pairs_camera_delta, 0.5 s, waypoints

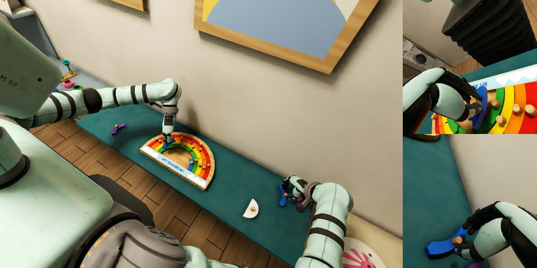R 325 219 719, -8 65 76, -14 -76 63, 26, tips 12 20 105, 20 58 106, 5 59 106. L -139 24 796, -7 65 76, -7 -76 64, 4, tips 13 -31 104, 21 -47 105, 5 -48 105. Base. Camera 707, 8 -65 -76

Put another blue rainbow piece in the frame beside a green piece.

R: position x=+0 y=+0 z=+0 rotation rx=+0.0 ry=+0.0 rz=-0.2 grip=+1 thumb thumb_x=+0 thumb_y=+0 thumb_z=+0 index index_x=+0 index_y=+0 index_z=+0 middle middle_x=+0 middle_y=+0 middle_z=+0 | L: position x=+7 y=+18 z=-1 rotation rx=-1.4 ry=+8.8 rz=+11.1 grip=-4 thumb thumb_x=+1 thumb_y=-7 thumb_z=-2 index index_x=-1 index_y=+3 index_z=-1 middle middle_x=+0 middle_y=+3 middle_z=-1 | base forward=+0 left=+0 turn_left=+0.0
